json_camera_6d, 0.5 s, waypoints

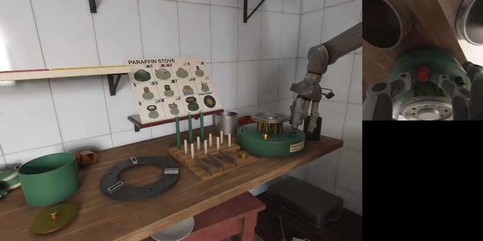R 493 2 869, -21 93 30, -20 26 -94, 26, tips 0 -25 175, 30 95 176, 0 24 178, -30 94 176. Base. Camera 355, -6 -97 -25
{"arm": {"position": [0.493, 0.002, 0.869], "rotation": [0.956, 0.263, -0.131, -0.201, 0.262, -0.944], "gripper": 0.026, "thumb": [0.000, -0.025, 0.175], "index": [0.030, 0.095, 0.176], "middle": [0.000, 0.024, 0.178], "ring": [-0.030, 0.094, 0.176]}, "base": [0.000, 0.000, 0.000]}

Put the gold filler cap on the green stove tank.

{"arm": {"position": [0.493, 0.002, 0.869], "rotation": [0.956, 0.262, -0.130, -0.201, 0.263, -0.944], "gripper": 0.045, "thumb": [0.000, -0.034, 0.175], "index": [0.030, 0.120, 0.160], "middle": [0.000, 0.034, 0.177], "ring": [-0.030, 0.120, 0.160]}, "base": [0.000, 0.000, 0.000]}
